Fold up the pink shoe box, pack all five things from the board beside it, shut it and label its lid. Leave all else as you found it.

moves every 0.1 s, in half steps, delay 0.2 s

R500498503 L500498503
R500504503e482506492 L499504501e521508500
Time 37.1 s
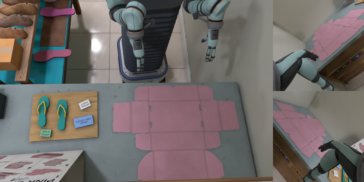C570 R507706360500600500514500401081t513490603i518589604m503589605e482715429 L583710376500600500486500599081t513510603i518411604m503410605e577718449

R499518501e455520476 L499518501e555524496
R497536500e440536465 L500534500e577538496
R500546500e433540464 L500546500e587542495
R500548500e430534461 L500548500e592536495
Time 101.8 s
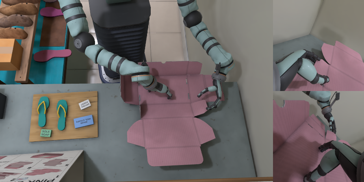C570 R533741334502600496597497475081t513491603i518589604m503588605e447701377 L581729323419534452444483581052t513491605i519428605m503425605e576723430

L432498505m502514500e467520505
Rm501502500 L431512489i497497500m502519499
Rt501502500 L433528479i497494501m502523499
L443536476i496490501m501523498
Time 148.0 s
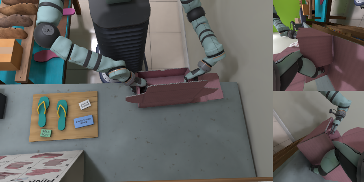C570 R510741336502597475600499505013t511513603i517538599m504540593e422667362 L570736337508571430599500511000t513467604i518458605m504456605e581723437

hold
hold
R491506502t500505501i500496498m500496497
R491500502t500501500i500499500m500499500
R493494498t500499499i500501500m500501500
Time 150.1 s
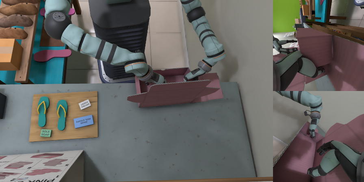C570 R526716334499600497597500478054t512506604i518572605m504572605e436653363 L570736337507570429599500511000t514467604i518458605m504457605e581723437

hold
hold
hold
R513542502t500495500i500505500m500506500 Lt503486495i499509496m500503499
R527584503500498500500t500490500i500510500m500511500 Lt500499500i500501500m500501500
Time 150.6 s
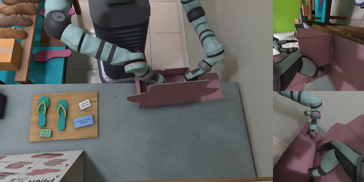C570 R525716335499600497597500478053t512506604i518572605m504572605e436653363 L570736337507570429599500511000t514467604i518458605m504457605e581723437

R530594503t501486500i500514500m500516501 Lt500501500i500499500m500499500
R525586501t501487499i500512499m500513500 Lt500501500i500498500m500498500
R514564501e529548512 Lt500501499i500497500m500497500
R503542500t500497499e515530508 L500498500501500501500t501501500i500497500m500497500
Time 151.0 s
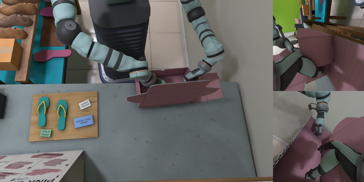C570 R531733335499600498598501479078t513494604i518585605m503585606e442664364 L570736337508570429599500511001t513470605i518457605m504456605e581723437

R497532500e508524506 L501476501515498502500t500508500i500489500m500491500
R496528501 L501450501527498503500t500515500i499485500m500486500
R496522504i500503499 L500438500534496505500t499518500i499481500m500482500
Ri500503499 L503438497537496505500t499515500i499483500m499486500
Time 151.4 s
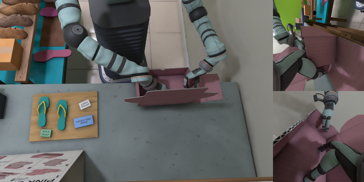C570 R532741334500600497598499478081t513490603i518587605m504590604e446671365 L570733338507576436599500512012t514474604i519450605m504450605e583721436

R496520501i500503499m500499502 L508440500535494506500t499508500i500489500m499489500
R496520501501498504500 L511444512528490504500
L519452539507482502500t500501500
Rm500500503 L527460567486474502500e531522580
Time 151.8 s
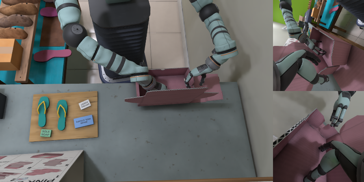C570 R532741335501600496598498479081t513489603i518590604m503590604e446672365 L572719340507591460598500518047t512491605i518431605m503431605e594704426

Ri500499500 L532470587470470500500e519548614
Rt500501500 L536478594465468497500e502558632
Rt500501500 L541498584465472494500
L546522569467478490500
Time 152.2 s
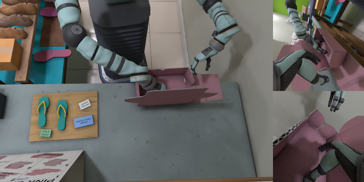C570 R532741335502600495598497479081t513489603i518589604m503590605e445672365 L578711357518582446592505539048t512491605i518431605m503430605e598712449

L549548552471484483500
L553568541474486480500e419564583
Rt500501500 L553578536476488479500e408558571
Rt500502500 L553580536477490477500e409546560
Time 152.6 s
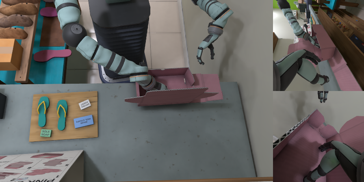C570 R532741335502600495598497479081t513489603i518589604m503590605e445672365 L589720370533566432587506549048t512491605i518431605m503430605e585726470

L556584536477490477500
Rt500503500 L551578533477490477500
Rt501504500 L533550522487492485500
Rt501505501m501498502
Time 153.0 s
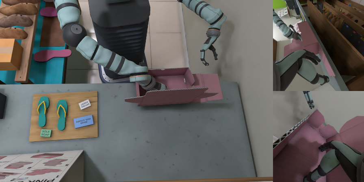C570 R532741335502600495598497479081t513489602i518589604m503591605e446672365 L599735376545549426585502553048t513491605i518431605m503430605e571733479

Rt501505501
hold
hold
Rm500497502
hold
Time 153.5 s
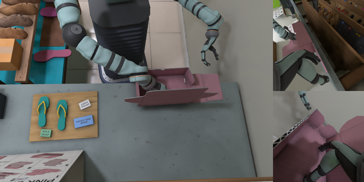C570 R532741335502600495598497479081t513490602i518589604m504591605e446672365 L602739379549544425583500555048t513491605i518431605m503430605e565734483

Rm500496502
Rt500504501
hold
Rm500495502
hold
hold
hold
Rm500495502
hold
hold
hold
Rm500494502
hold
hold
Rm501494502
hold
hold
hold
hold
Rm500493502
hold
hold
hold
Rm501493502
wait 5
Rm501492503
hold
hold
hold
Rt500505501
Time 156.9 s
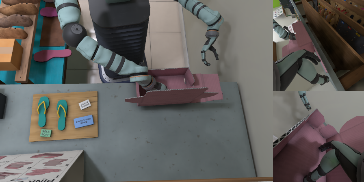C570 R532741335502600495598497479081t513489602i518589604m504590605e446672365 L602739379550544425583500555048t513491605i518431605m503430605e565734483

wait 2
L502534482493506495500
L505564463488510492500e481514466
L505548455492506494500e488512457
Rm501491502 L504518451497502497500e503506455
L504500451e511502455
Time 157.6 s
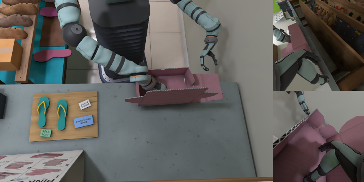C570 R532741335502600495598497479081t513490602i518589604m504590605e446672365 L603747373547538421586501551048t513491605i518431605m503430605e563736479

L504488456e514498461
Rt499505501m500491503 L502464472e518496478
L498444489e522494494
L490436495501500501500e520494498
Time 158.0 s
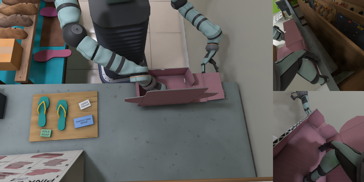C570 R532741334502600495598498479081t513490602i518589604m504590605e446672365 L604746364547537420586500551048t513491605i518431605m504430605e565736470

L485438495501500504500e516494497
L475440493499500511500e513494494
L464444492500502518500m498496500e512494492
L457446490501502526500m498494501e511496488
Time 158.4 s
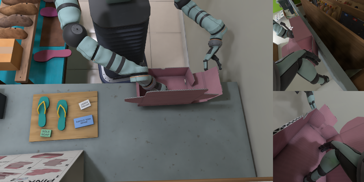C570 R532741334502600495598497478081t513490602i518589604m501590605e446672365 L601732363546540420586502551046t513491605i518431605m505434605e569735469

Rm503491502 L457452488503504530500
Rm504491502 L458460486502508533500m499494500
L458468486502514533500
Rm504491502 L458474486501518531500i500498500m500500499
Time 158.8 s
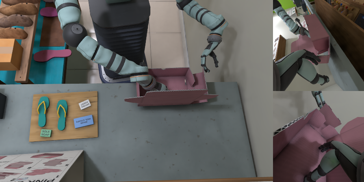C570 R532741334501600495598498478081t513491603i518589604m501590605e446672365 L591722361534549420585520548048t513491605i518432605m503429606e573733466

Rt500504500m504491502 L460478485501520531500m501502500
Rm505490502 L461486484502522533500i500497500
L463492482504522531500e507494472
L463498482504524529500m500501500
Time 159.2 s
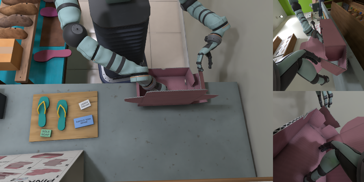C570 R532741334501600495598498478081t513491602i518589604m502591605e446672365 L583718358512555417585538538048t512491605i518432605m503429605e576731463

L461500481507526526500i500500499
L459504478510528523500t501499500i500501500
Rm504489503 L460506476512528519500
Rt499504501 L475504484508518512500t501498500
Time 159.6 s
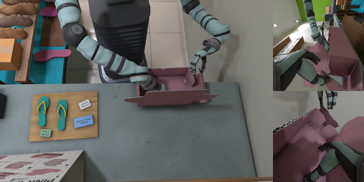C570 R532741334501600495598498478081t514491602i518589604m503591605e446672365 L572718354481559421580556523050t512492604i518430605m504430605e580729455

Rm504488503
Rt498504501 Lt502498500
Lt502497500
hold
Rm504488502 Lt503498500
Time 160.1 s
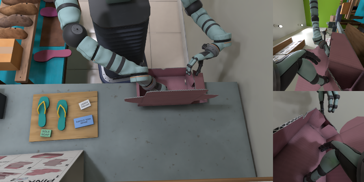C570 R532741334501600495597498478081t514490602i518589604m503590605e446671365 L569719352472560425579559518048t512491604i518430605m503430605e581728452

Lt503498500
hold
hold
Rt497504500 Lt503498500
hold
hold
hold
Rt497504501 Lt503499500
Lt504499500
Rm505487503
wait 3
Lt504499501
hold
hold
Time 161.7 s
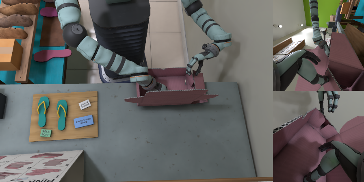C570 R532741334502600495597497477081t513490602i518589604m504590605e446671365 L569719352472560425579559518048t513491604i518430605m503430605e581727452

Rm504487502
Rt496504500
Lt503500500
hold
hold
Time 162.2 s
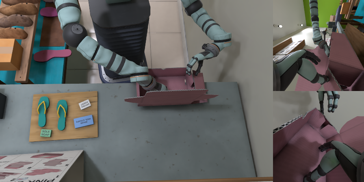C570 R532741334502600495597497477081t513490602i518589604m503590605e446671365 L569719352472560425579559518048t513491605i518430605m503430605e581727452

Lt503500499
hold
hold
hold
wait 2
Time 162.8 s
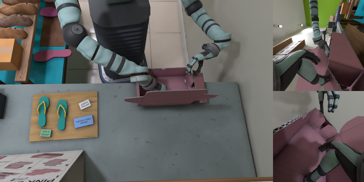C570 R532741334501600496597498477081t513490602i518589604m503590605e446671365 L569719352472560425579559518049t513492604i518430605m503430605e581728452

hold
hold
Lt502499501
Rm504486502
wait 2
Lt501498500
hold
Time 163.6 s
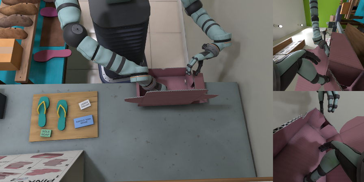C570 R532741334501600496597498477081t513490602i518589604m503590605e446671365 L569719352472560425579559518049t514491605i518430605m503430605e581728452

hold
hold
Lt500498500
hold
hold
hold
hold
Lt501499499
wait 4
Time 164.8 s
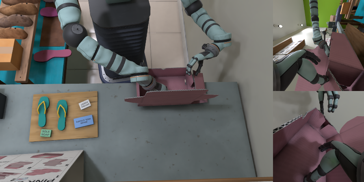C570 R532741334501600496597498477081t513490602i518589604m503590605e446671365 L569719352472560425579559518048t513490604i518430605m503430605e581728452

Lt500500501
hold
hold
hold
Lt501499500
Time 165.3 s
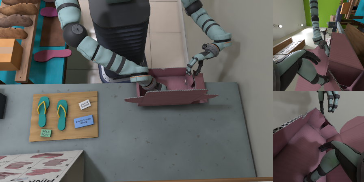C570 R532741334501600495597498477081t513490602i518589604m503590605e446671365 L569719352472560425579559518049t512492605i518430605m503430605e581728452

Rm504485503
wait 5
Rt497504501
hold
hold
Rm504486502
Lt502499499
hold
L501498513t502505500i500495500m500495500
L506498540t502512500i500489500m500489500
L511500557498496504500t502516500i500488500m500488500
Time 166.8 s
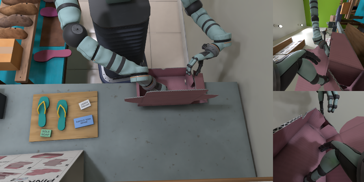C570 R532741334502600495597497477081t513490603i518589604m503589605e446671365 L569719352472560425579559518048t513491604i518430605m503430605e581728453

L515504553496492514500t501515499
L519512539497484527500t500508499
Rt498504500 L520520522495476539500t499499500
Rm504487501 L522526513492472548500t499496501
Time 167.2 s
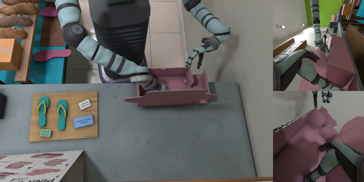C570 R532741334502600495597497477081t513490603i518589604m503589605e446671365 L572719362472558423575563520076t514506604i518418606m503418605e579730463

L522528510490470549500t499496501
Rm504487502 L522528507490468552500
L522530507490468552500e426520513
L522530507491466551500e427514509
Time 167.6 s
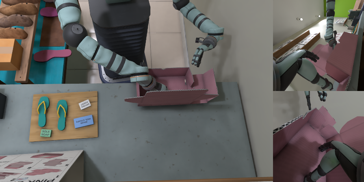C570 R532741334501600496597498478081t512491602i518589604m504589605e446671365 L577724366471543415545585528076t513506604i518417605m503417605e565736469

L522530507491466551500
L521528505490468552500e425508494
L518528505491468551500e442504501
Rt499503501m503487503 L521528505491468551500e452500506
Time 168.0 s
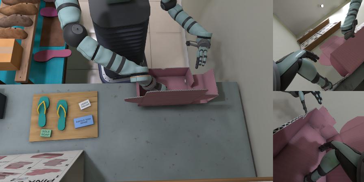C570 R532741334501600496597498478081t512491602i518589604m504590605e446672365 L582730368480527406501596527075t513505605i518417605m503417605e548740470

L522528507490468552500e454498503
L517520507492474542500e460498501
L508510503497486521500e477498499
hold
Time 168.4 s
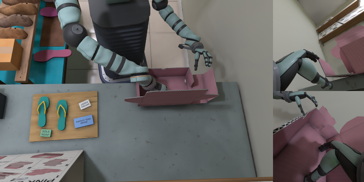C570 R532741334501600496597498478081t512491602i518589604m504589605e446672365 L587736369495514401459590515075t513505605i518417605m503417605e537740470

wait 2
Rm502488502
hold
Rt500503500 L500496500
hold
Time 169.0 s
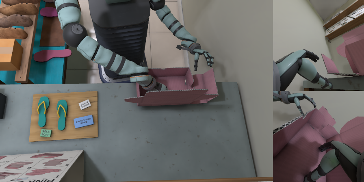C570 R532741334501600496597498478081t512491603i518589604m504589605e446672365 L589738370500513401450586511075t513505605i518417605m503417605e534740470

Rm502489502
Rm502489503 L499498499
Rt500503501
hold
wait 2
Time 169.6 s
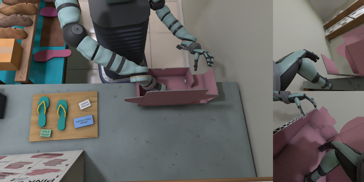C570 R532741334502600495598497478081t512491602i518589604m504589605e446672365 L588738370500513401450586511075t513505605i518417605m503417605e534740470

hold
hold
Rt501503500
hold
hold
Rm502489502
hold
hold
hold
Rt501503501
hold
Rm502489502
Rt502503501
hold
Rm502490502
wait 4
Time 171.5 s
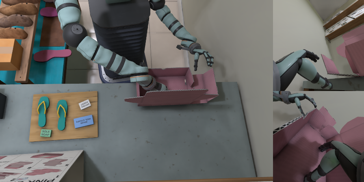C570 R532741334501600495598498479081t513491602i518589604m504590605e446672365 L588738370500513401450586511075t513505605i518417605m503417605e534740470

hold
Rm502490502
hold
hold
hold
hold
hold
Rt503503500m502491502
hold
hold
hold
hold
Rt503502501
Rm502490503
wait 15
Rm502491502
hold
hold
hold
hold
hold
hold
hold
hold
L511502479501498507500e513502488
L519506459502498511500e528504475
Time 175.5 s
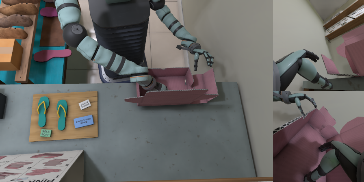C570 R532741334501600495598498479081t513491603i518589604m504590605e446672365 L588738370500513401450586511075t513505605i518417605m503417605e534740470

Rt504502500 L516504446501498507500e534502467
L507498445e529500463
L502486458500500494500e521500473
Rm501491502 L494472473499502487500e515500484
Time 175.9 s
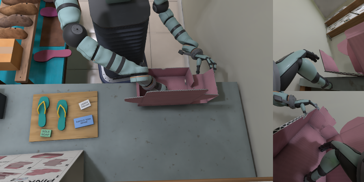C570 R532741334501600495598498479081t513491602i518589604m504590605e446672365 L591738359501513401445583510075t513505605i518417605m503417605e540740463

L485462486498504477500e509500492
L478458496496508466500e503500495
L472460498494512457500e509500495
L466462498493514453500e523498498
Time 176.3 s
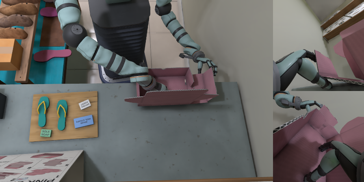C570 R532741334501600495598498479081t513491602i518589604m503590605e446672365 L589731355499511401461592511075t512505605i518417605m503417605e543740461

L463466498494522452500
L463472498496528453500t503499500
L465478497500534455500
L468482497505536455500t504499500
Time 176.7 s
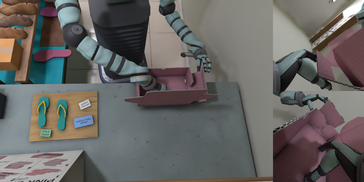C570 R532741334501600495598498479081t513491602i518589604m503590605e446672365 L582725355490509401494599510075t511505604i518417605m503417605e548740461

L468484497510538457500e574482493
L469484495511536461500e567478488
L480490496507522478500e547482493
Lt503498501e519492497
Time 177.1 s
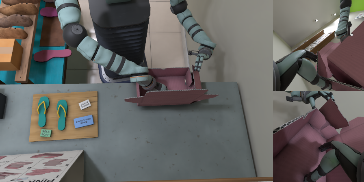C570 R532741334501600495598498479081t513491602i518589604m503590605e446672365 L573721354466523409533594511075t512505604i518417605m503417605e567735461

L499498501500502500500
Lt503497501
hold
Rm501492503 L499498499t504497501
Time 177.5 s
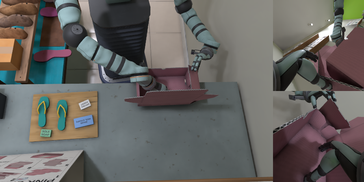C570 R532741334501600495598498479081t513491602i518589604m503589605e446672365 L572721354464525410537592510076t512506604i518417605m503417605e570734460

hold
hold
L495502494506510489500t501499500i500504500m500504500
L492504488513518475500m500505500
L492504485514522471500t499500500i500504500m500505500
